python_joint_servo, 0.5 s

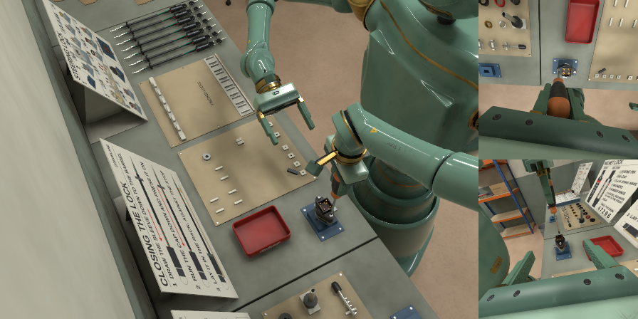R joints 67 64 -77 124 -60 37 -76, 387 -82 996, 2 94 -35, 100 -1 1, 95. L joints 132 33 -115 122 136 -84 94, 388 121 1035, 0 -1 -100, -18 -98 1, 29. Torso joints 304. Base. Camera 793 514 1919, -22 -52 -82, -89 45 -5
right.servo_j([1.175, 1.118, -1.347, 2.171, -1.048, 0.653, -1.332])
right.gripper.move(0.095)
left.servo_j([2.300, 0.576, -2.006, 2.134, 2.367, -1.474, 1.642])
left.gripper.move(0.029)
torso.move(0.304)
base.move(0.000, 0.000, 0.000)

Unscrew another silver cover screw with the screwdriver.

left.servo_j([2.084, 0.630, -1.765, 2.130, 2.360, -1.716, 0.639])
left.gripper.move(0.000)
